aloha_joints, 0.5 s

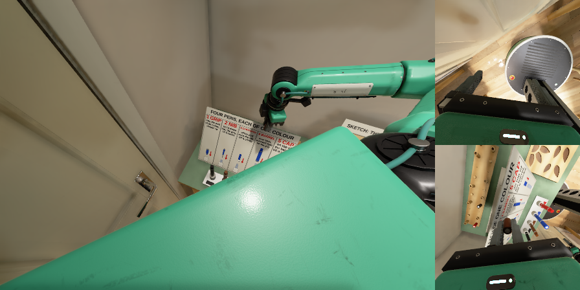R joints 61 80 -84 127 -108 75 -20, 397 -383 1110, 0 0 -100, -94 34 0, 17. L joints -36 24 -20 94 8 -53 25, 130 289 706, 0 0 -100, 0 -100 0, 110. Torso joints 904. Base. Head -26 60. Camera 112 -30 1677, 45 -22 -87, -43 -90 0
[-0.622, 0.417, -0.341, 1.644, 0.143, -0.921, 0.433, 1.00, 1.059, 1.391, -1.468, 2.217, -1.894, 1.310, -0.356, 0.16, 0.904, 0.000, 0.000, 0.000, -0.450, 1.050]

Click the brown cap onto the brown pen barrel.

[-0.629, 0.420, -0.339, 1.661, 0.143, -0.929, 0.436, 1.00, 1.013, 1.120, -1.570, 2.238, -2.078, 1.333, -0.058, 0.00, 0.899, 0.000, 0.000, 0.000, -0.450, 1.050]
